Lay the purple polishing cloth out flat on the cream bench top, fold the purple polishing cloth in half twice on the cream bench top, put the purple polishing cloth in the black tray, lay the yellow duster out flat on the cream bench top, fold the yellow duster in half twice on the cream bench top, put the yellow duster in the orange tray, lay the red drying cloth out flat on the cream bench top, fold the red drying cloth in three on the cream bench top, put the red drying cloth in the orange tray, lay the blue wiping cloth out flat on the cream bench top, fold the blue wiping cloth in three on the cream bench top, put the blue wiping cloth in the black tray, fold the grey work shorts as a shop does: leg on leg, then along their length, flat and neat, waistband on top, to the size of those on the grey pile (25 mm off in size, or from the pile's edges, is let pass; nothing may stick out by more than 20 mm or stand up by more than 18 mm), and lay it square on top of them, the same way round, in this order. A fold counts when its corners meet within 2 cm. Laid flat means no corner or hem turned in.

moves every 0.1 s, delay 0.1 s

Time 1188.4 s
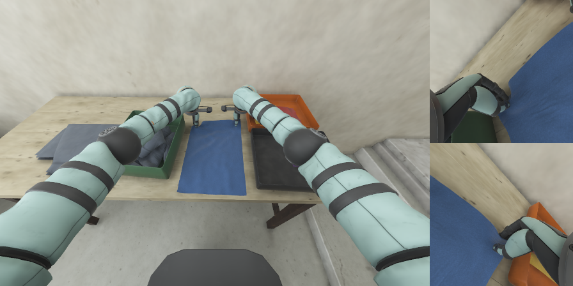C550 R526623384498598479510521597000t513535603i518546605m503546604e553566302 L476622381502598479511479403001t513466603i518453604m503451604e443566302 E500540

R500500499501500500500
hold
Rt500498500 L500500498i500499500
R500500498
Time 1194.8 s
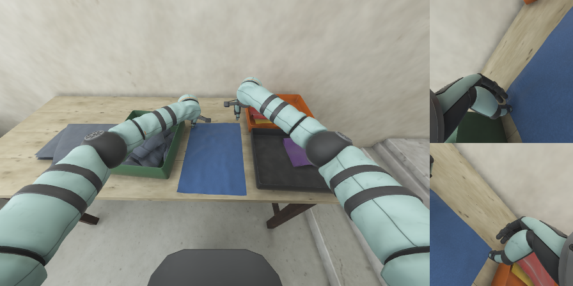C550 R526610384500600497499503600029t513519605i518560606m503561605e569569300 L473622382486599501499501400017t513475605i518446606m503445606e432568300 E500540

R500499480504497500500t500496500 L502481484502503493500
R500499480504497500500 L502482484502504493500
R500499483504497500500 L502484486502503493500
R500500489 L501491491501502496500
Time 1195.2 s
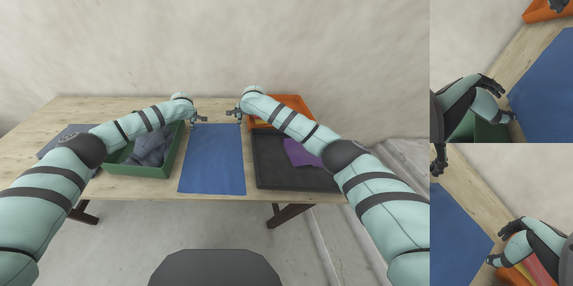C550 R526609376500600505494495600044t513511605i518568606m503567605e580572297 L474613376496600506494505400043t513488605i518432606m503433606e420567298 E500540

hold
hold
hold
hold
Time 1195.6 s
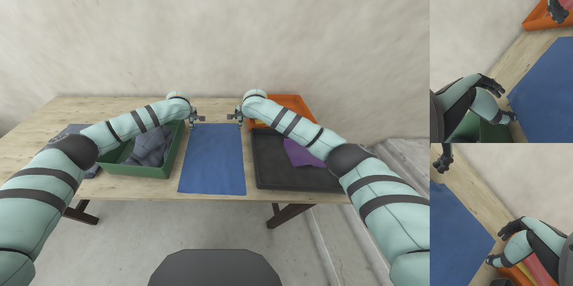C550 R526609374500600506493494600044t513511605i518568606m503567605e582573296 L475611374500600507493507400044t513489605i518432606m503433606e417567297 E500540

hold
B496500500
B483500500
B469500500
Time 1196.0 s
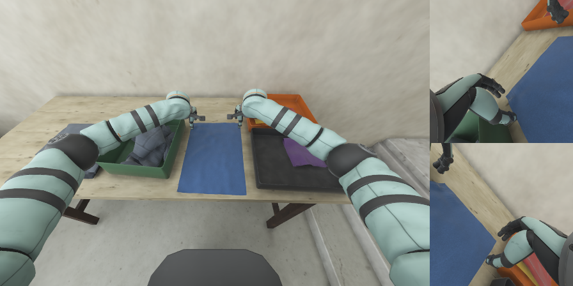C550 R526610373500600506493494600044t513511605i518568606m503567605e582573296 L475612374500600506493506400044t513489605i518432606m503433606e417567297 E500540

B462500501
B464500501
B476500500
hold
